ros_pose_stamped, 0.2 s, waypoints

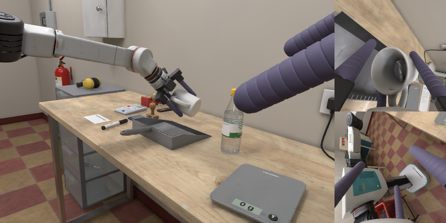R 439 -174 371, -7 82 -57, 98 -6 -21, 116. L 928 385 128, 71 -19 -68, 51 -52 68, 90. Camera 278 -269 358, 63 72 -28, 76 -65 3
right_pose: {position: {x: 0.4390, y: -0.1735, z: 0.3714}, orientation: {x: -0.677, y: -0.572, z: -0.267, w: 0.378}}
right_gripper: {position: 0.1160}
left_pose: {position: {x: 0.9282, y: 0.3853, z: 0.1278}, orientation: {x: 0.820, y: 0.410, z: 0.298, w: 0.266}}
left_gripper: {position: 0.0900}

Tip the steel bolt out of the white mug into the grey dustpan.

right_pose: {position: {x: 0.4388, y: -0.1735, z: 0.3715}, orientation: {x: -0.677, y: -0.572, z: -0.268, w: 0.377}}
left_pose: {position: {x: 0.9282, y: 0.3836, z: 0.1211}, orientation: {x: 0.803, y: 0.420, z: 0.289, w: 0.309}}
left_gripper: {position: 0.0676}
